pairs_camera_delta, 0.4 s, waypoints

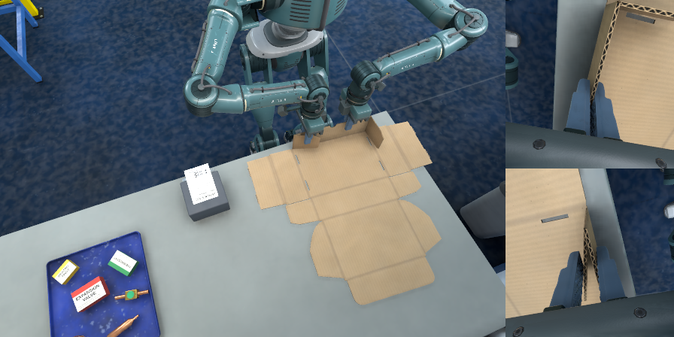R 175 -101 944, 4 53 85, -25 -81 52, 16. L 318 -145 961, 5 53 85, 26 81 -52, 3. Base. Camera 876, -1 -42 -91

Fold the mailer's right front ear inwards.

R: position x=+1 y=-1 z=+0 rotation rx=+0.0 ry=+0.1 rz=-0.1 grip=-9 | L: position x=+0 y=+1 z=+2 rotation rx=+0.3 ry=+0.0 rz=+0.1 grip=-1 | base forward=+0 left=+0 turn_left=+0.0
